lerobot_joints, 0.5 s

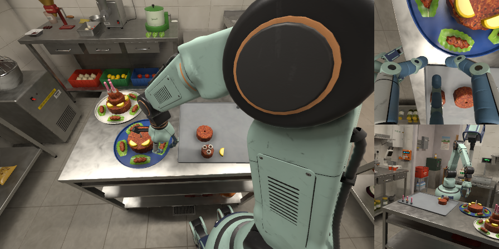R joints -24 13 115 -5 44 74, 371 169 959, 0 0 -100, 68 -73 0, 34, tips 0 -25 146, 21 13 147, -21 12 147. Torso joints 255. Base. Head -20 52. Camera 45 185 1497, 59 -21 -78, -34 -94 0
{"j1.pos": -23.9, "j2.pos": 12.8, "j3.pos": 115.4, "j4.pos": -4.9, "j5.pos": 43.5, "j6.pos": 74.1, "grip.pos": 24, "thumb_x.pos": 0.0, "thumb_y.pos": -25.5, "thumb_z.pos": 146.5, "index_x.pos": 21.4, "index_y.pos": 12.8, "index_z.pos": 146.7, "middle_x.pos": -21.4, "middle_y.pos": 12.3, "middle_z.pos": 146.7, "t1.pos": 255.0, "forward.pos": 0.0, "left.pos": 0.0, "turn_left.pos": 0.0, "pan.pos": -19.6, "tilt.pos": 51.5}

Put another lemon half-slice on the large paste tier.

{"j1.pos": -9.0, "j2.pos": 3.2, "j3.pos": 130.3, "j4.pos": -2.6, "j5.pos": 37.6, "j6.pos": 53.2, "grip.pos": 24, "thumb_x.pos": 0.0, "thumb_y.pos": -25.5, "thumb_z.pos": 146.4, "index_x.pos": 21.3, "index_y.pos": 13.2, "index_z.pos": 146.6, "middle_x.pos": -21.2, "middle_y.pos": 12.6, "middle_z.pos": 146.6, "t1.pos": 255.0, "forward.pos": -0.1, "left.pos": 0.2, "turn_left.pos": 0.0, "pan.pos": -19.6, "tilt.pos": 51.5}
